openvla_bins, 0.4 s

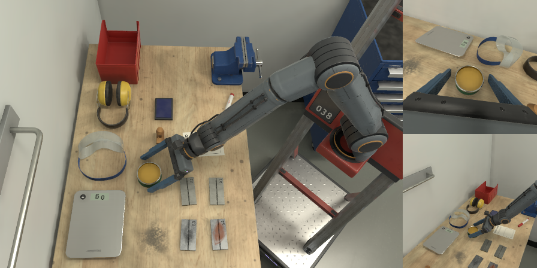R -182 135 1248, -79 47 41, -26 -85 47, 114. Camera 1193, 7 -50 -86

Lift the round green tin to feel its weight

127 132 136 128 128 128 148
